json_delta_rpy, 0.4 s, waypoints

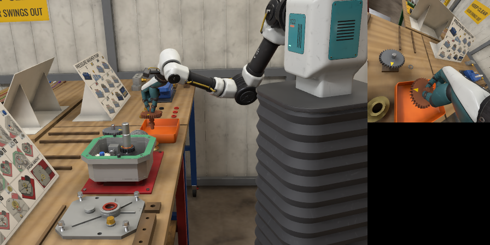R 429 -445 1003, 0 0 -100, 53 -85 0, 0, tips 17 37 124, 16 59 125, 7 45 63, -10 43 56, -22 41 51. Base. Camera 680 1001 1442, -24 -91 -32, -96 27 -4

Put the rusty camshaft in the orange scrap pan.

{"arm": {"position": {"x": -8.2, "y": -4.5, "z": -34.0}, "rotation": {"roll": 0.1, "pitch": -0.2, "yaw": 0.9}, "thumb": {"thumb_x": 1.0, "thumb_y": 31.0, "thumb_z": -16.0}, "index": {"index_x": 5.7, "index_y": -30.3, "index_z": -15.7}, "middle": {"middle_x": 0.0, "middle_y": 0.0, "middle_z": -0.1}, "ring": {"ring_x": -0.1, "ring_y": 0.3, "ring_z": -0.3}, "little": {"little_x": 0.6, "little_y": -0.7, "little_z": 0.2}}, "base": {"forward": -0.1, "left": -0.4, "turn_left": 0.0}}
